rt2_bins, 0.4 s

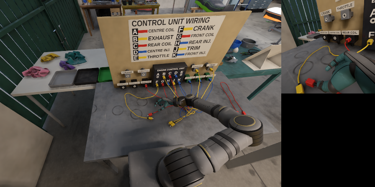R 438 -29 51, -30 76 -58, 93 37 0, 18, tips 13 18 105, 13 61 106, 6 36 62. Base. Head -8 49. Camera 17 147 706, 65 -9 -75, -14 -99 0

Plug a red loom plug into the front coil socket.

0 127 129 123 129 129 128 195 128 128 128 128 128 128 128 128 128 128 128 128 128 128
